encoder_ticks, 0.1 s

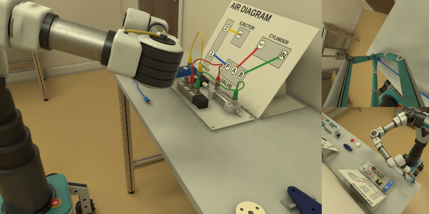R joints 78 31 -88 103 -90 44 -25, 462 179 39, 1 71 -71, -1 -71 -71, 3, tips 0 -4 197, 9 3 199, -9 3 199. Torso joints 279. Base. Camera 162 -897 494, 35 78 -52, 91 -41 0
2930,2398,1045,3217,1029,2550,1764,3,0,-4,197,9,3,199,-9,3,199,279,0,0,2048

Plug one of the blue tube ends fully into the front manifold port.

2932,2398,1046,3218,1031,2552,1765,0,0,1,195,-8,-3,192,7,-2,192,279,0,0,2048
